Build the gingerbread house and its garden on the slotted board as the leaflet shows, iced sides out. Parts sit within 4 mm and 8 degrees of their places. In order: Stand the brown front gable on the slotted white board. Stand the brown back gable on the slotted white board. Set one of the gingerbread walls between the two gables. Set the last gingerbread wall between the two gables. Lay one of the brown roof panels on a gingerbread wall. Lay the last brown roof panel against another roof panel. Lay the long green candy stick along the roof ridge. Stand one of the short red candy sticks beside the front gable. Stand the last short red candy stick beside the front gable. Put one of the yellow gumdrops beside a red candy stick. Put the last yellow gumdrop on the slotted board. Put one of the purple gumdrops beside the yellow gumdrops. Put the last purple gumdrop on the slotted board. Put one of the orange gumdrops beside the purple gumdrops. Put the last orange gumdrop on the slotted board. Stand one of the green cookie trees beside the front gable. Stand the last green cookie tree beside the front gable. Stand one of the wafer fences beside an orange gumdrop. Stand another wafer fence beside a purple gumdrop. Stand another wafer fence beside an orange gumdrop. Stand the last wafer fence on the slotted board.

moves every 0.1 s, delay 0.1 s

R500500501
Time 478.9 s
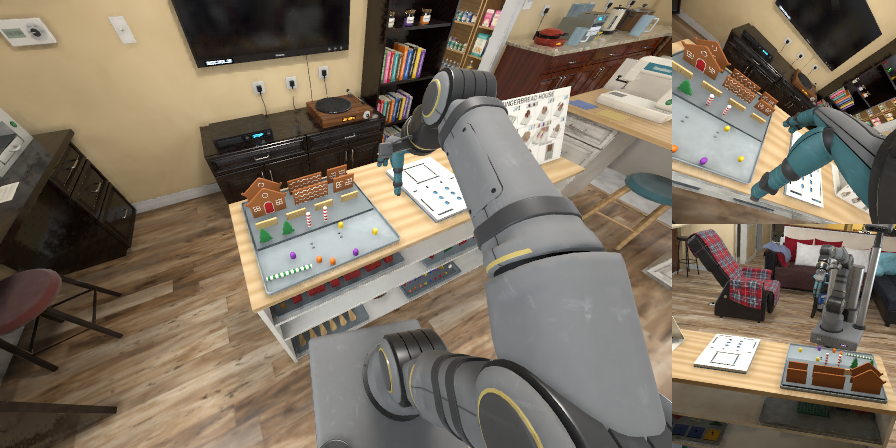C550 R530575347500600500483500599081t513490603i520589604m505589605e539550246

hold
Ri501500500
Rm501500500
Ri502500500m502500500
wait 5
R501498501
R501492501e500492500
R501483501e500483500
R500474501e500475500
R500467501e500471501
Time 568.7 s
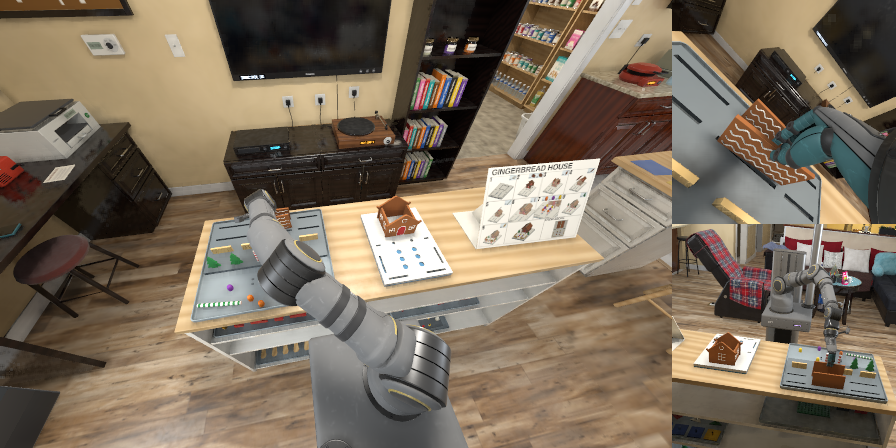C550 R441653389499600505483495598001t512532605i520545606m505547605e484583296

hold
hold
hold
hold
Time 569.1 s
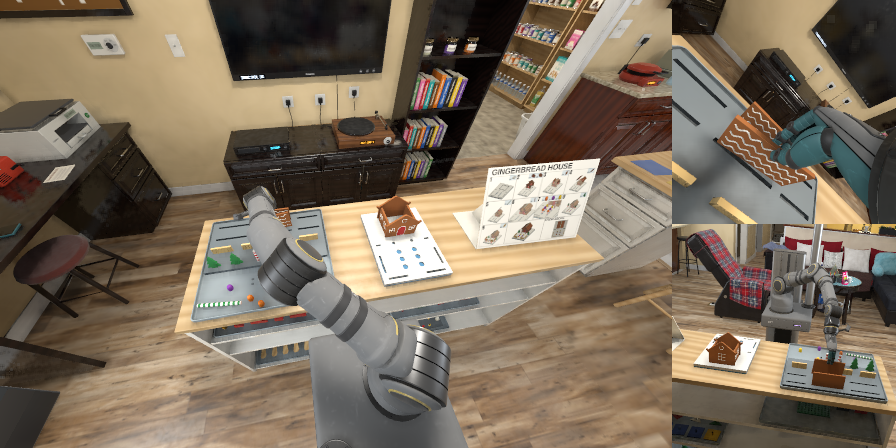C550 R441651389499600505483495598001t512532605i520545606m505547605e485582296

R510496501
R521492502499499500500
R537486503497495499500
R550481504494490498500
R560478504491485497500
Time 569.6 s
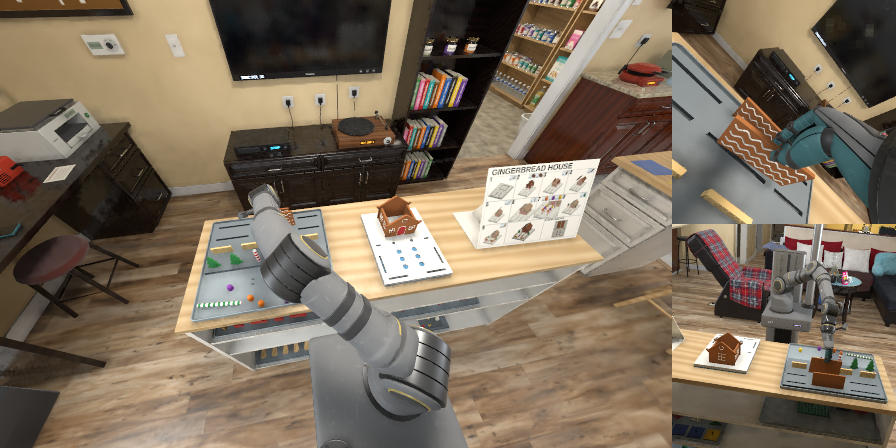C550 R446649390499600504481496598001t512532605i520545606m505547605e487578296

R564476505488480496500e550468520
R565476506486476495500
R565478506485474493500t503515495i498490496m500494497
R564480506485472492500
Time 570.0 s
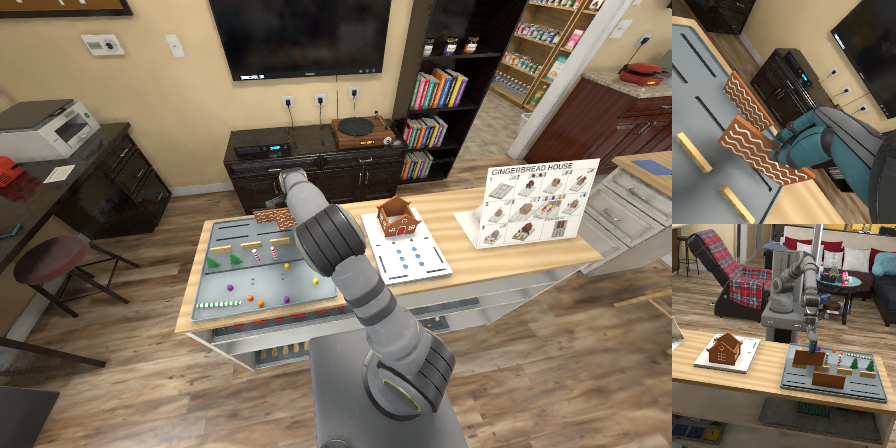C550 R465643391504600493464508593001t512532605i520545606m505546605e502567302

R563482506485471491500
R562483505485471489500
R562484505486470488500
R561485504487470486500
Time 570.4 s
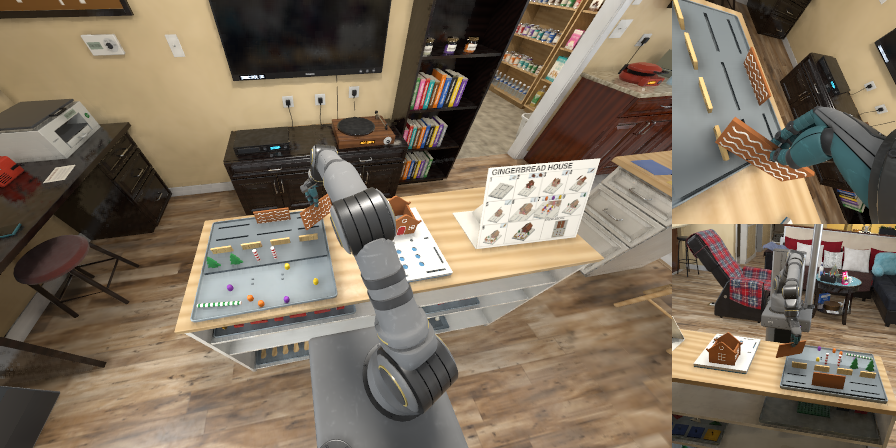C550 R485637392518596480439527575001t512532605i521544606m506547605e513567309

R561486503488470485500
R560486503489470484500
R560487502491471483500
R561488501492471483500
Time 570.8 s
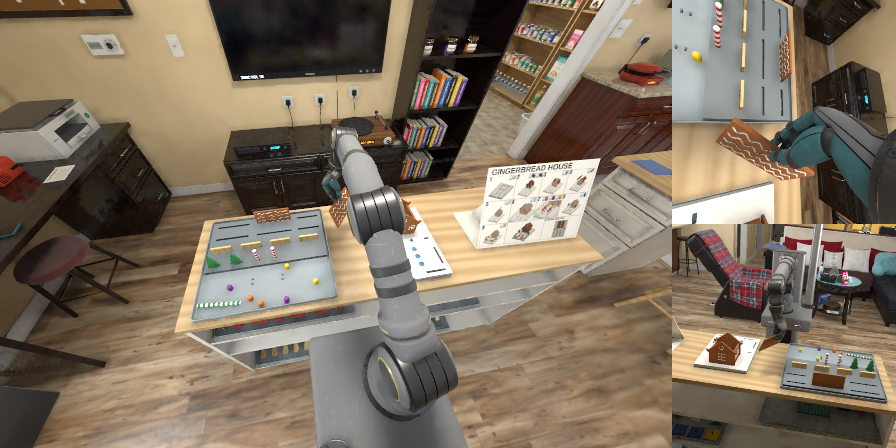C550 R505632393540589478425545547001t512532605i521544606m506547605e519572317

R563489500494472482500
R565491501495472482500
R567493502496473483500t504516494i496491496
R569499505498475484500
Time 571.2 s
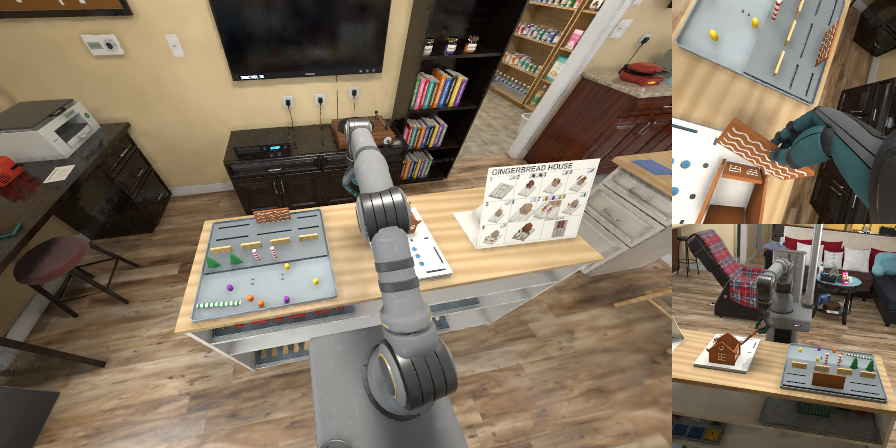C550 R525628394561578488424562519001t512532605i521544606m506547605e523574319

R570505506499478485500e510497500
R568514506500483489500e511499502
R562521506500489492500
R551522505
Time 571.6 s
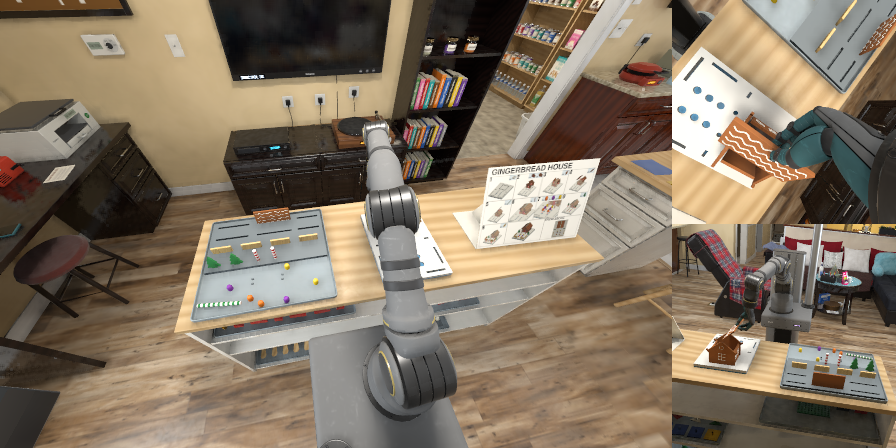C550 R547629396574567504433574500001t512532605i519544606m506546605e527573320

R537519504
R523512502
R511506501
hold
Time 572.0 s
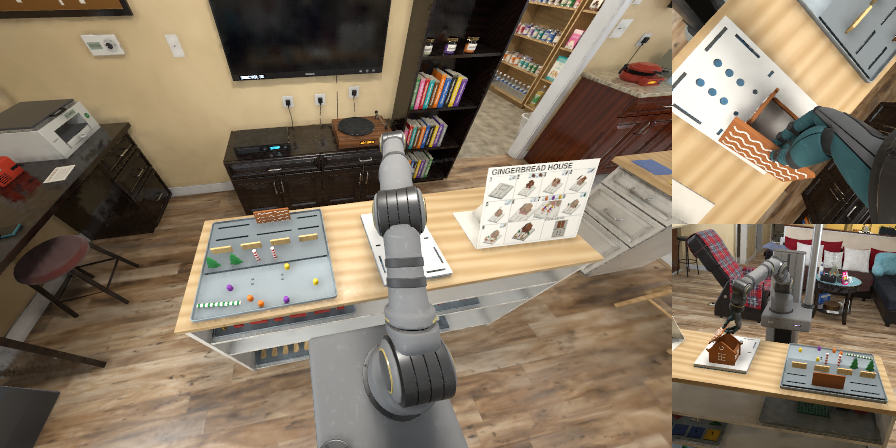C550 R562636397576564507436576497001t512532605i519544606m506546605e531575322

hold
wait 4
R499500500
hold
hold
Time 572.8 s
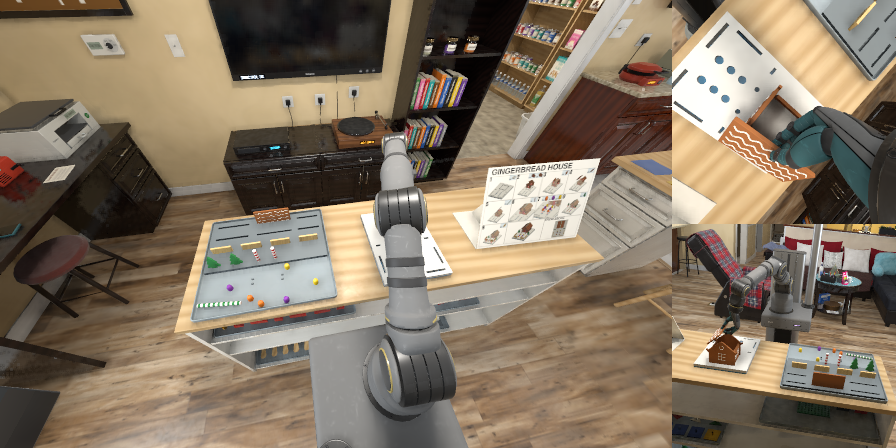C550 R562636398576564508436576497001t512532605i519544606m506546605e531575322

hold
Rt505516494i498490496m499495498
hold
hold
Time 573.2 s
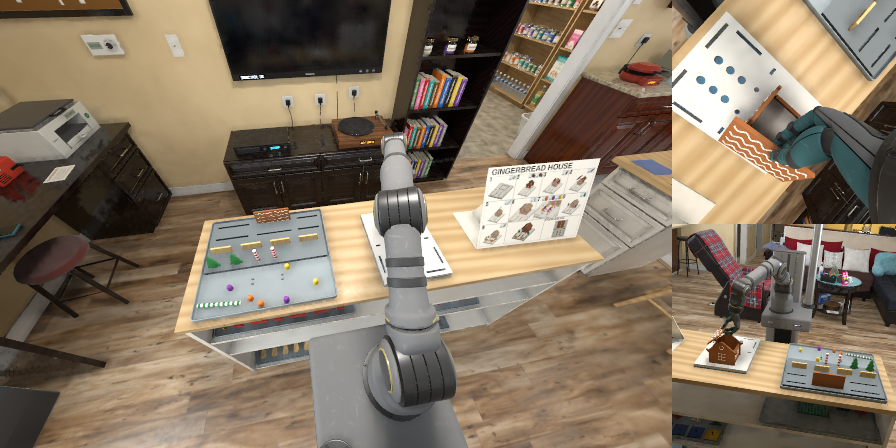C550 R562636398576564508436576497001t512532605i520544606m505547605e531575322

R500506500501500498500
R499513500502501496500
R499519501503501495500
R499520501503501495500
